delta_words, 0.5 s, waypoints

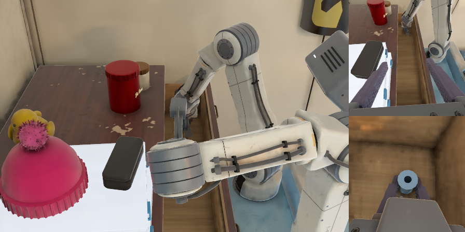R 36 844 1209, -1 77 64, 100 0 1, 30. L 14 483 589, 5 57 82, 99 -10 1, 80. Camera 2120, 0 56 83, 100 0 0

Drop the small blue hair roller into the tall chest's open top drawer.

R right 0 open 14 L right 0
